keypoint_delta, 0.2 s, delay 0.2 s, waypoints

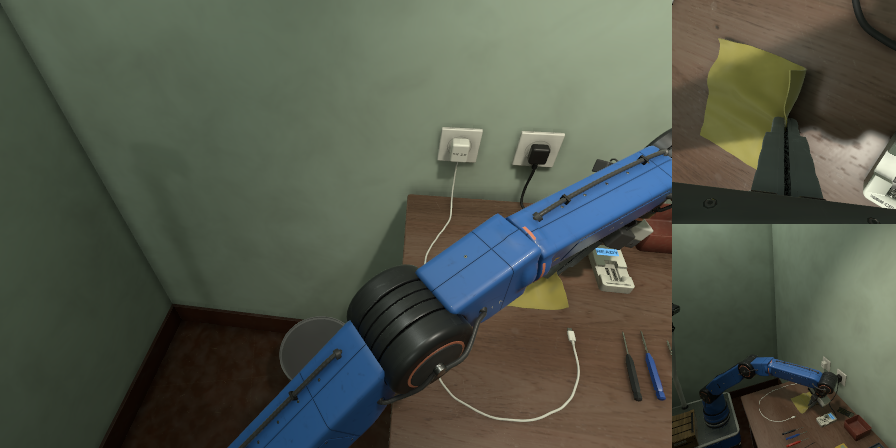R 381 666 508, -41 91 -1, 91 41 5, 2. Camera 1449, -3 71 70, 100 5 0

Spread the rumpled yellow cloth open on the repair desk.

R500500500489495498511505499
